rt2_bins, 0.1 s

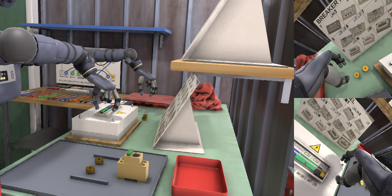R 536 -12 956, 0 -1 -100, 100 -3 0, 51, tips 15 16 124, 24 81 125, 6 83 125, -10 41 66, -21 39 59. L 665 364 954, 0 0 -100, -99 13 0, 33, tips 15 -23 124, 24 -71 125, 6 -71 125, -10 -40 66, -22 -39 60. Base. Camera 774 -968 1192, -8 98 -19, 99 9 5

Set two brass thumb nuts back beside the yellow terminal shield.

0 130 110 129 128 129 132 138 128 136 128 128 123 128 128 124 128 127 128 127 127 128 127 128 128 128 128 128 128 168 128 128 128 128 128 128 128 128 128 128 128 128 128 128 128 128 128 128
